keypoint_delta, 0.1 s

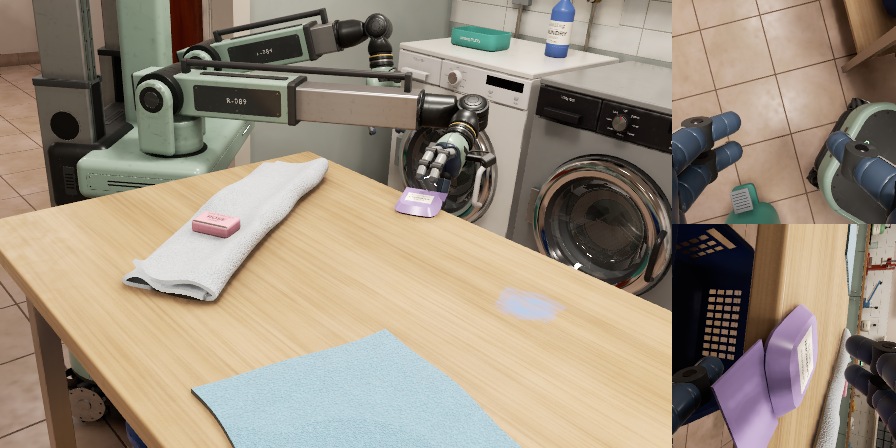R 186 441 1093, -41 40 -82, -18 -92 -36, 86, tips 0 -52 145, 12 50 147, -12 51 147. L 151 478 1628, 14 94 -32, -92 0 -39, 60, tips 0 39 145, 12 -38 147, -12 -37 147. Camera 452, 2 42 91, 100 -5 0

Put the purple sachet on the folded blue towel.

R500498501498493497501507502t500507500i500495500m500496500 L500500500496500498504500501t500500500i500500500m500500500
